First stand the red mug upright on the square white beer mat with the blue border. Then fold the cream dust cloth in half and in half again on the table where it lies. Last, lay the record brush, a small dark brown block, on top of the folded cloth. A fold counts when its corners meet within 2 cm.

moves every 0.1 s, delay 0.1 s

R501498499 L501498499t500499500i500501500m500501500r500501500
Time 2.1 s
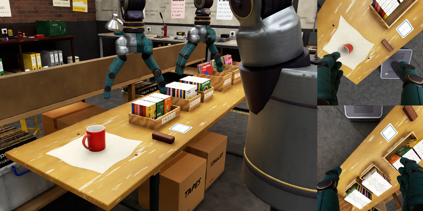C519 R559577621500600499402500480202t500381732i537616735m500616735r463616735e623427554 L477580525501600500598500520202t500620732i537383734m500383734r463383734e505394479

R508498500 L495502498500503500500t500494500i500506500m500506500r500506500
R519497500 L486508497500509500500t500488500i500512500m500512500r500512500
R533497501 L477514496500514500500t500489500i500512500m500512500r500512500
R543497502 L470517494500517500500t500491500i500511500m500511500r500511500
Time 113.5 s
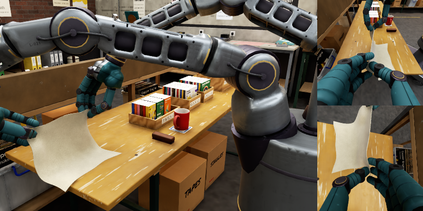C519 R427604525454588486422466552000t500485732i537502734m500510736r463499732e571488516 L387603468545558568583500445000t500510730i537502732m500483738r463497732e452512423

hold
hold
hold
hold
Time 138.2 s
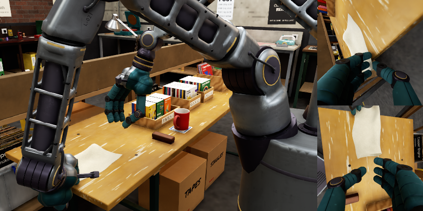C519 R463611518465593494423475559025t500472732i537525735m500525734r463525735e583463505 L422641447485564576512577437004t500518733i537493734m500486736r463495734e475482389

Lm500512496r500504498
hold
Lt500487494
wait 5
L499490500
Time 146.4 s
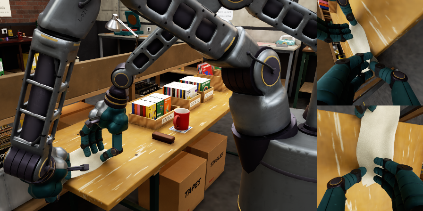C519 R443637495468594514423466554024t500472732i537525735m500525734r463525735e557485467 L414637450485564575512577437000t500513731i537496732m500484736r463499732e474480392

Lt500514501i500480502m500491498r500481502
L501497499t500515502m500490500r500484502
Lt500508501i500493501m500494500
hold
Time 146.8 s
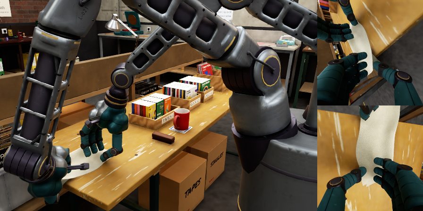C519 R443637495468594514423466554024t500472732i537525735m500525734r463525735e557485467 L414636450485564575512577437021t500526732i537476734m500476735r463478734e475480393

hold
hold
Rt500500501 L496498490
L491497480
L486492471500501500500
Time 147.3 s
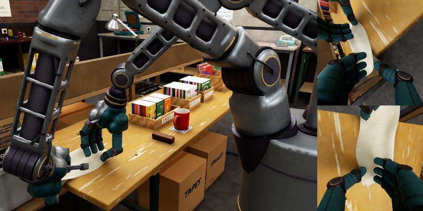C519 R443637495468594514423466554024t500472732i537525735m500525734r463525735e557485467 L413636449485564575512577437024t500527732i537475735m500475734r463475735e475480392

L484486472500502500500
Rt500499500 L486482480497508500500
R501499500 L490480490495514501500
L492479497494517501500
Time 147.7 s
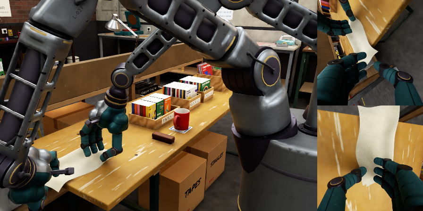C519 R443637495468594514423466554024t500473732i537525735m500525734r463525735e557485467 L407632438489565575509576436024t500527732i537475735m500475734r463475735e474481392

R501499500 L493478497494517501500
L494478500494517501500
L494478503494517502500
L494479507494518501500
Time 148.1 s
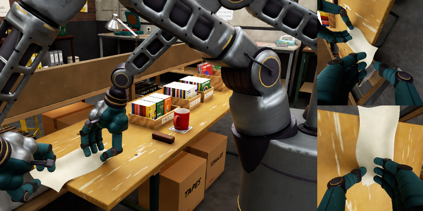C519 R443637495468594514423466554024t500473732i537525735m500525734r463525735e557485467 L405624436506571570491570429024t500527732i537475735m500475734r463475735e472479399

Rt500499500 L494479509493518501500
L495480511493518501500
L496480512494517501500
L496480513494517501500
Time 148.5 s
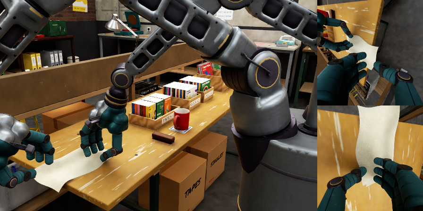C519 R443637495468594514423466554024t500473732i537525735m500525734r463525735e557485467 L402616439521578559471563428024t500527732i537475735m500475734r463475735e469478407

R501499499 L496481512494516501500
L497487509497511501500
hold
L502499499
